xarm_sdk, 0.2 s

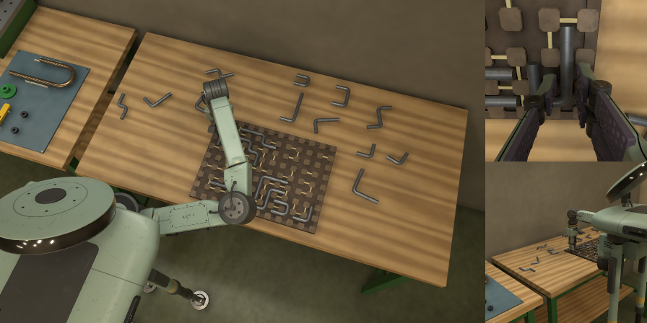R 657 -159 41, 0 0 -100, 0 100 0, 21. Base. Camera 46 -476 1332, 36 15 -92, 30 -95 -3
arm.set_servo_cartesian([657.4, -159.2, 40.9, 179.9, -0.2, -179.8])
arm.set_gripper_position(150)
base.move(0.0, 0.0, 0.0)

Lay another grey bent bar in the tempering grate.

arm.set_servo_cartesian([658.5, -154.2, 57.9, 179.9, -0.2, -180.3])
arm.set_gripper_position(179)
